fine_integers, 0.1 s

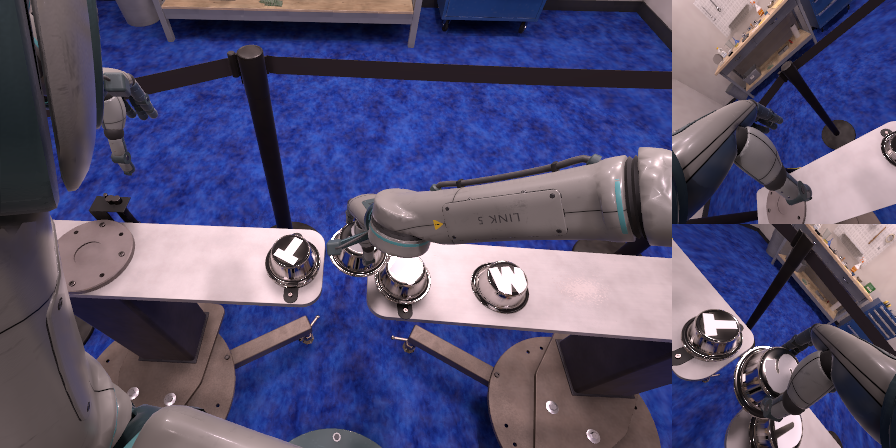R 483 86 134, 0 0 -100, 87 50 0, 76, tips 15 3 123, 24 94 122, 6 94 123, -8 29 64, -17 31 56. L 429 418 335, 0 0 -100, -94 -33 0, 93, tips 15 10 122, 21 -103 119, 4 -105 123, -13 -106 119, -28 -102 98. Camera 119 21 696, 55 17 -81, 29 -96 0
48270,8636,13365,-15691,-27202,-48,7639,1504,258,12251,2369,9395,12192,605,9399,12302,-770,2888,6379,-1723,3110,5634,42930,41798,33530,-25612,18189,-17,9310,1496,972,12202,2128,-10339,11906,401,-10490,12291,-1257,-10562,11937,-2829,-10152,9841

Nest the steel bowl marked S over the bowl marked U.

48567,5879,13230,-15690,-27202,9,6164,1605,3208,11952,2250,8437,12293,670,7651,12209,-814,2941,6309,-1661,3180,5631,42914,41802,33534,-25608,18183,-3,9310,1496,972,12202,2128,-10339,11906,401,-10490,12291,-1258,-10562,11937,-2829,-10152,9841
